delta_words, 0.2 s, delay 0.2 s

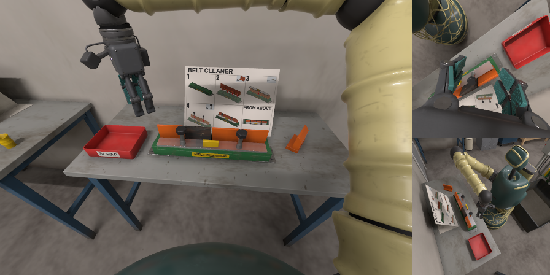R -186 212 384, 0 100 0, -57 0 82, 71. Camera 1286, 0 67 75, 100 0 0

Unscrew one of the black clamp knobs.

R right 29 down 12 away 17 cw 13 open 1
